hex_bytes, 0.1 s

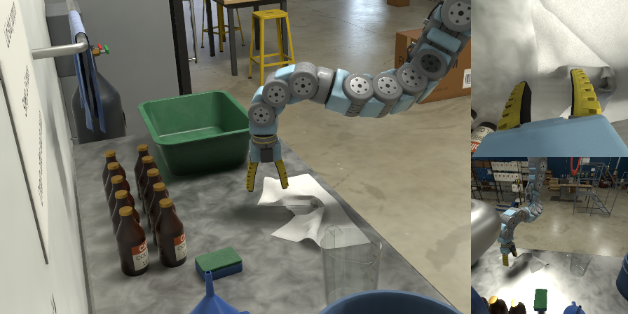R 37 732 1388, 0 100 0, 100 0 5, 72. Base. Camera 783, -3 42 91, 100 7 0

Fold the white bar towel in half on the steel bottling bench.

7E6803862800800800854800800800
